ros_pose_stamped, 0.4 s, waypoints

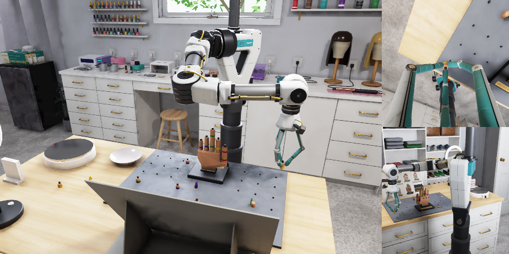R 517 -112 74, 0 0 -100, -70 -72 0, 11, tips 0 -12 198, 11 6 199, -10 6 199. Base. Camera 1187 -799 611, -83 39 -40, 42 91 -1
pose: {position: {x: 0.5171, y: -0.1116, z: 0.0741}, orientation: {x: 0.927, y: -0.375, z: 0.000, w: 0.002}}
gripper: {position: 0.0111}
thumb: {thumb_x: 0.0000, thumb_y: -0.0119, thumb_z: 0.1983}
index: {index_x: 0.0109, index_y: 0.0065, index_z: 0.1988}
middle: {middle_x: -0.0099, middle_y: 0.0055, middle_z: 0.1990}
base: {forward: 0.0000, left: 0.0000, turn_left: 0.000}

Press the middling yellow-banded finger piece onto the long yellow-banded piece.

pose: {position: {x: 0.4539, y: -0.2271, z: 0.1646}, orientation: {x: 0.927, y: -0.375, z: -0.001, w: 0.002}}
gripper: {position: 0.0000}
thumb: {thumb_x: 0.0000, thumb_y: -0.0033, thumb_z: 0.1953}
index: {index_x: -0.0010, index_y: -0.0008, index_z: 0.1943}
middle: {middle_x: 0.0027, middle_y: -0.0020, middle_z: 0.1941}
base: {forward: 0.0000, left: 0.0001, turn_left: 0.000}
